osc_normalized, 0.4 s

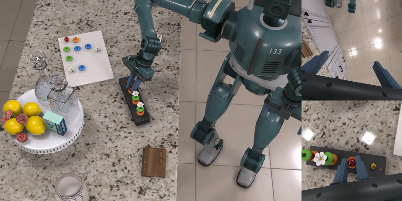R 415 -382 67, 48 -14 -87, -29 -96 0, 19. L 434 207 353, 0 0 -100, 0 100 0, 110. Base. Camera 1266 259 1526, -48 -31 -83, -55 84 0

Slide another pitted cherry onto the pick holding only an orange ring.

[0.000, -0.001, -0.003, 0.000, 0.000, 0.000, 0.38, 0.000, 0.000, 0.000, 0.000, 0.000, 0.000, -1.00, 0.000, 0.000, 0.000]
